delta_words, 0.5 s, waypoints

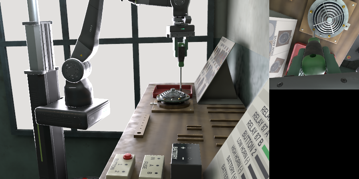R 191 156 1288, 0 100 0, -96 0 -27, 31. Base. Camera 378, -1 23 97, 100 4 0

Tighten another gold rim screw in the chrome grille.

R right 3 down 7 cw 37 close 10 B500500500
